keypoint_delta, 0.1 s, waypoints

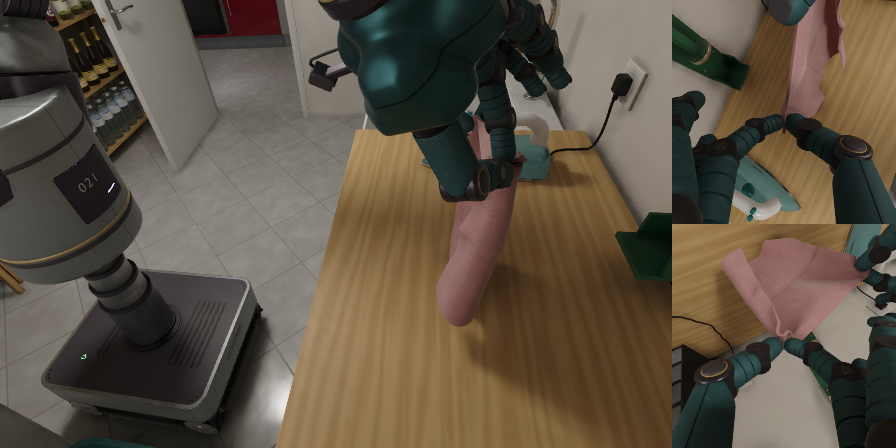R 153 245 345, 56 81 19, 32 -42 85, 1, tips 0 -17 232, 37 137 228, 0 13 235, -37 124 232. L 192 315 565, 36 78 -52, -93 30 -21, 0, tips 0 16 231, 37 -124 232, 0 -12 233, -37 -124 233. Camera 1489, -6 69 72, 100 9 0

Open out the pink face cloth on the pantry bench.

R515499502508496487506501480t500508497i500505496m500486494r500501500 L517479496518504520517499517t500473487i500500500m500540478r500500500
